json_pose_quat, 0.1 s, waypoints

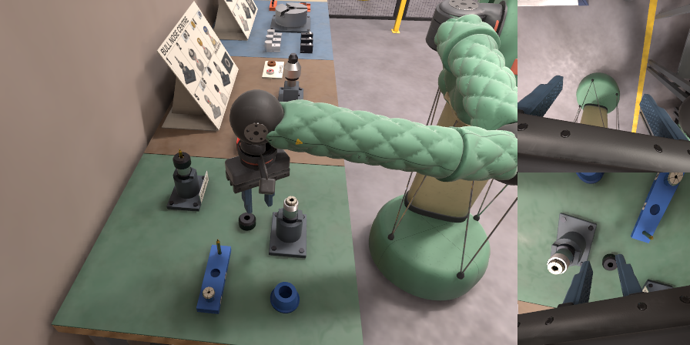R 809 -588 147, -1 0 -100, 70 -72 -1, 34. L 636 77 278, 0 0 -100, 0 -100 0, 110. Camera 1250 -420 677, -68 -26 -69, -35 94 -1
{"right": {"position": [0.809, -0.588, 0.147], "rotation": [0.002, -0.927, -0.375, 0.003], "gripper": 0.034}, "left": {"position": [0.636, 0.077, 0.278], "rotation": [0.000, -1.000, 0.000, 0.001], "gripper": 0.110}}

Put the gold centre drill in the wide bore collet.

{"right": {"position": [0.819, -0.602, 0.148], "rotation": [-0.003, -0.927, -0.375, 0.005], "gripper": 0.031}, "left": {"rotation": [0.001, -1.000, 0.000, 0.000]}}
